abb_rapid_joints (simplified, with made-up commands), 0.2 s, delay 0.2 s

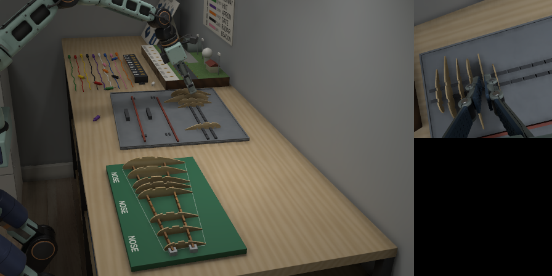R joints -34 51 -17 64 2 45 28, 719 261 923, 42 -2 -91, -6 -100 0, 8. Torso joints 305. Base. Camera 250 -1455 1537, 27 87 -42, 96 -28 3
MoveAbsJ [-33.8,50.8,-16.7,63.7,1.8,44.7,27.9], v10, fine, tool0;
g_MoveTo 8.0;
Set_torso [305.0];
Set_base [0.0,0.0,0.0];

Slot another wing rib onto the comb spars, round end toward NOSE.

MoveAbsJ [-34.4,51.0,-17.9,64.8,3.4,43.3,27.0], v30, fine, tool0;
g_MoveTo 9.0;
